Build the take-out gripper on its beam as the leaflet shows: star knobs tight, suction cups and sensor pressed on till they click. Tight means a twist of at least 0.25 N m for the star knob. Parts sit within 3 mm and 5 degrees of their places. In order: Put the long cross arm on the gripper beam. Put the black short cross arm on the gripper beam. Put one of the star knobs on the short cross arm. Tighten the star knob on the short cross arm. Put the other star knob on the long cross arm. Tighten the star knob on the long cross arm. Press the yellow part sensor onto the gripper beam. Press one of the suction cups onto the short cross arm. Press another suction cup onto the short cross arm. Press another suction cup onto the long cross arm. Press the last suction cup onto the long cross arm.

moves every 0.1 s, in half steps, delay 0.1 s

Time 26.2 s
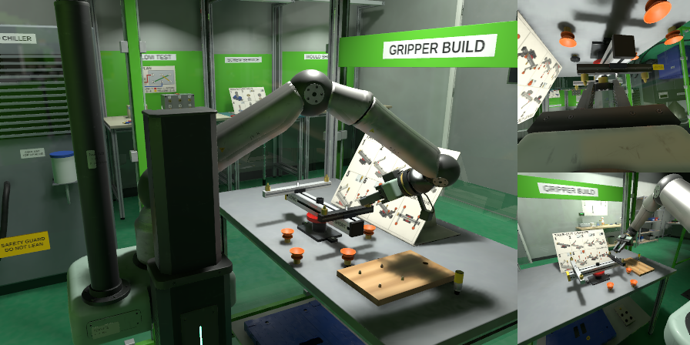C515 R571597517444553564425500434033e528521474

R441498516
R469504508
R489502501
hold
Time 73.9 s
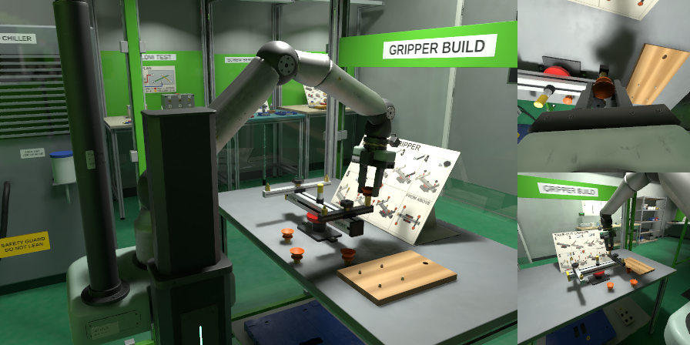C515 R577597527488599489566500425037e511506493

hold
R499520498
R499512498
R501502498
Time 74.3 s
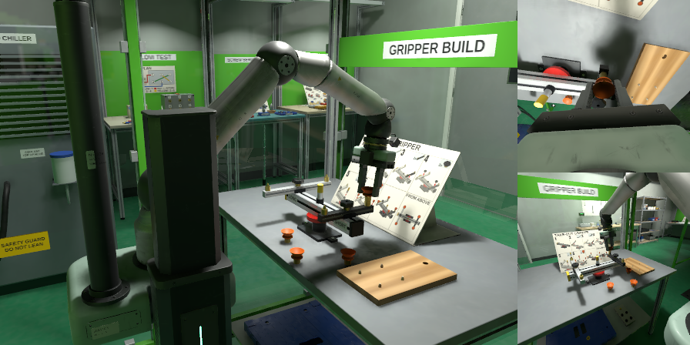C515 R577597527488599489566500425038e511506493

R501494498
R500492500500498500500
hold
hold
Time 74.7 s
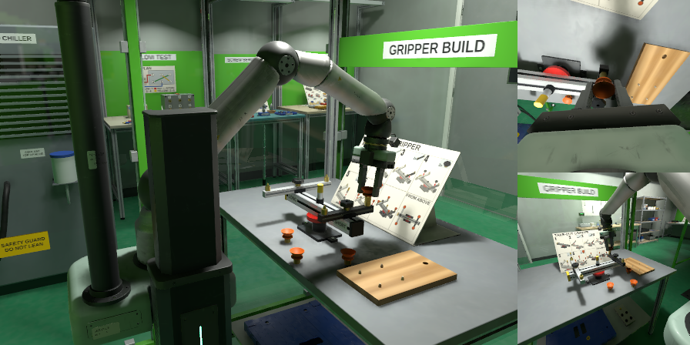C515 R577597527488599489567500425038e511506493

R501496498500500500518
R501500498
R500504500
hold
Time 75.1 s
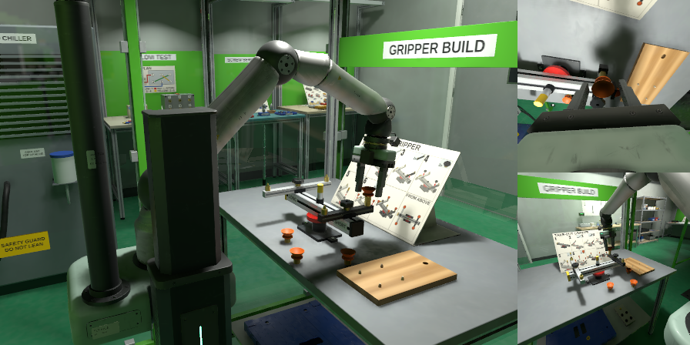C515 R577596527488599489567500425056e511505493

hold
hold
R500476500
R495450495502496499500
R481446465509476492500
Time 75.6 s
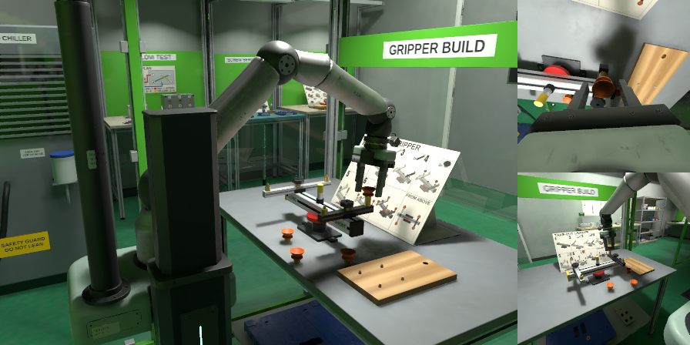C515 R577595527487599488567500425056e510505493

R465460434514454487500
R453492418520444487500
R451528415522440488500
R457562425522446490500e467472432
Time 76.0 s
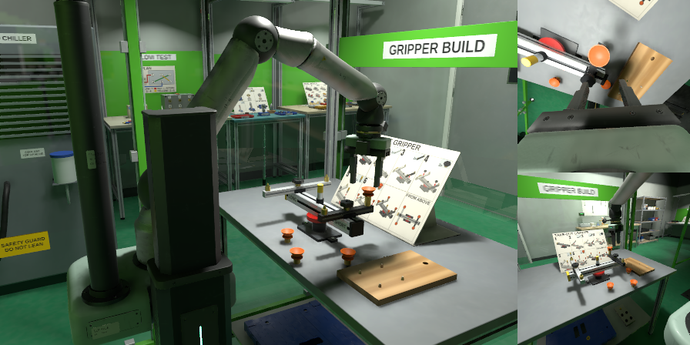C515 R570587514498600497586500448056e497492480

R461586439519456493500
R471600450516464496500
R474600459513470499500
R480584469509478498500
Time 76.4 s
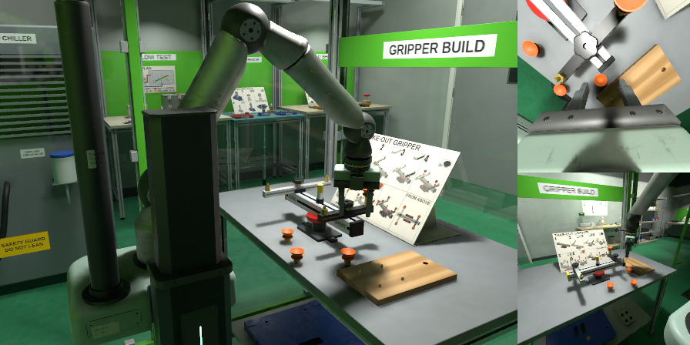C515 R562605500503599512598500482056e495489468

R487562480506484500500
R493532490
R499510498
hold
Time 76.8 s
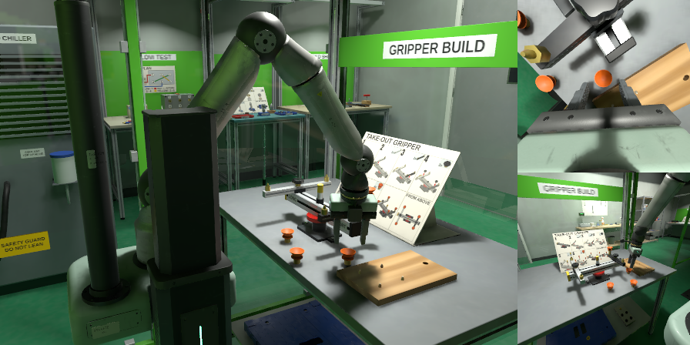C515 R558619495501599517600500494056e502494463

R500500500500500500500
hold
R500502500
R499518504
R500536508
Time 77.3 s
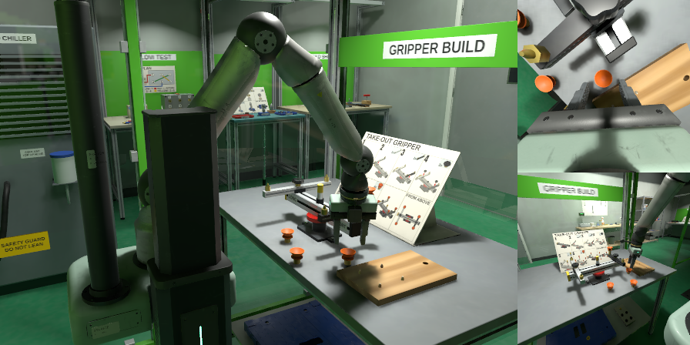C515 R558619495501599517600500494056e502494463

R500540508
R500536506501500498500
R499530504
R499524504
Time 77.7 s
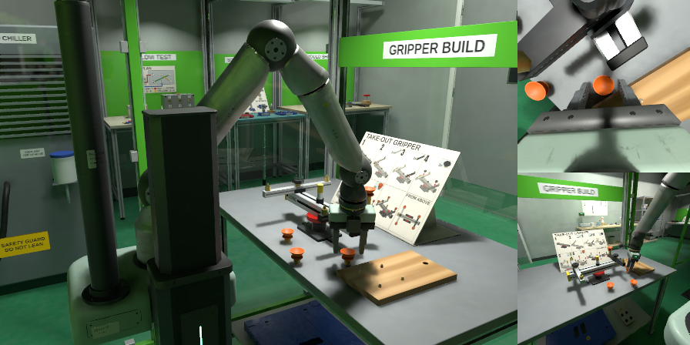C515 R558627497501598517600500494056e507498464

R501512502
hold
hold
R500500500500500500460
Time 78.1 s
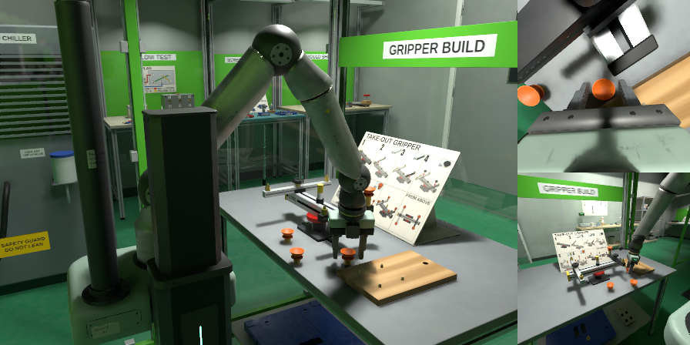C515 R558630497501598517600500494056e510499464

R500500500500500500460
R500500500500500500461
hold
hold
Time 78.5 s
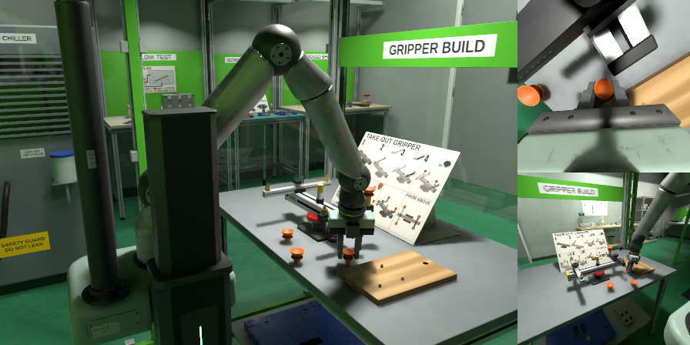C515 R558630497502598517600499494029e509499464

hold
hold
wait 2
R498474501
R498444501
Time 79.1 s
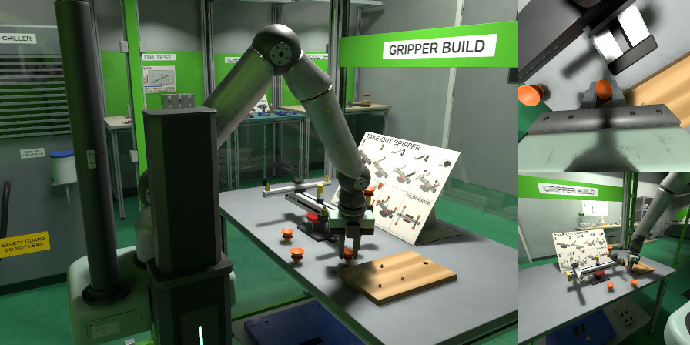C515 R558630497501598517600500494025e509499464

R497414503
R494394507
R488384511
R482386518
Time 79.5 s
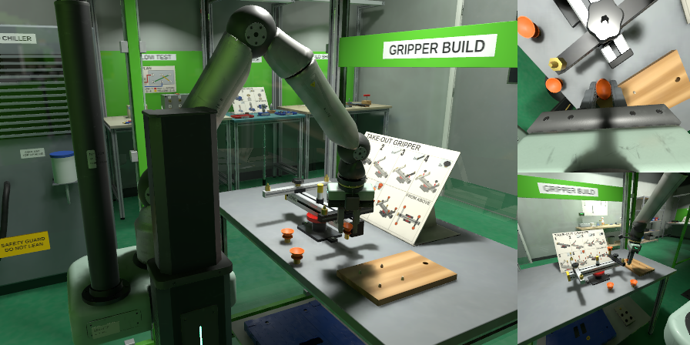C515 R557609498502598517600499494025e497490464

R465404534
R450428550
R450466552
R457498542
